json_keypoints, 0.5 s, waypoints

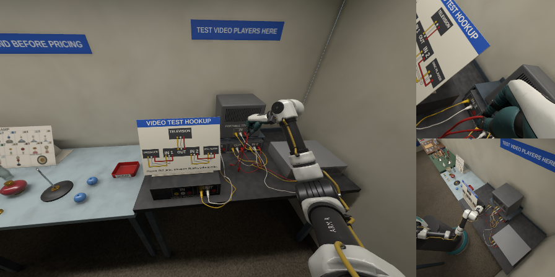R 571 -455 315, 19 10 -98, 90 37 21, 0, tips 15 44 125, 17 50 125, 7 45 63, -10 43 56, -22 42 51. Base. Head -21 32. Camera 88 -38 688, 77 -31 -56, -37 -93 1
{"arm": {"points": [548.8, -466.2, 432.1, 562.0, -458.2, 312.7, 580.1, -450.8, 316.8], "thumb": [14.8, 43.8, 125.0], "index": [16.8, 50.2, 125.1], "middle": [6.5, 44.8, 62.7], "ring": [-10.4, 43.3, 56.0], "little": [-21.8, 41.8, 50.9]}, "base": [0.0, 0.0, 0.000], "head": [-0.374, 0.565]}

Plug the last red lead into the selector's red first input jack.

{"arm": {"points": [554.2, -464.7, 441.1, 567.6, -457.7, 321.6, 585.7, -450.3, 325.8], "thumb": [17.4, 63.6, 117.4], "index": [20.5, 32.0, 116.7], "middle": [6.6, 44.8, 62.6], "ring": [-9.7, 43.0, 55.7], "little": [-21.4, 41.8, 50.9]}, "base": [-0.1, 0.5, 0.000], "head": [-0.377, 0.567]}
